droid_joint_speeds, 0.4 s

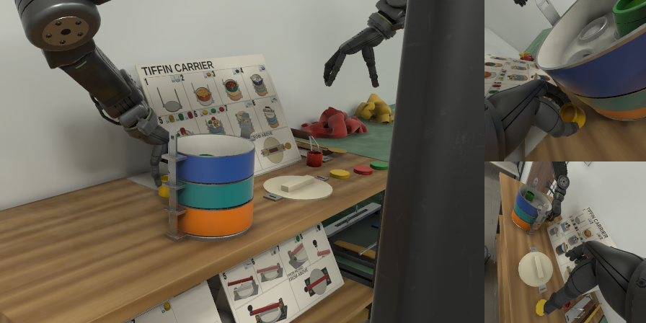R joints 45 44 -53 92 83 -64 -42, 516 -155 242, 0 0 -100, 28 96 0, 81, tips 13 -10 103, 18 89 104, 3 89 105, -11 90 102, -24 88 86. L joints 34 48 -67 73 100 -36 -66, 470 244 63, 0 0 -100, -43 90 0, 32, tips 13 -15 105, 20 -60 105, 6 -61 105, -9 -35 47, -18 -35 43. Torso joints 938. Base. Camera -537 379 414, 92 -26 -29, -26 -96 3

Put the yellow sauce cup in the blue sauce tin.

[0.00, 0.00, 0.00, 0.00, 0.00, 0.00, 0.00, 0.00, 0.000, 0.000, 0.000, 0.000, 0.000, 0.000, 0.000, 0.000, 0.000, 0.000, 0.000, 0.000, 0.000, 0.000, 0.000, 0.01, 0.06, -0.01, 0.09, -0.03, 0.00, 0.08, 0.78, 0.000, 0.000, 0.000, 0.000, 0.000, 0.000, 0.000, 0.000, 0.000, 0.000, 0.000, 0.000, 0.000, 0.000, 0.000, 0.000, 0.000, 0.000, 0.000]
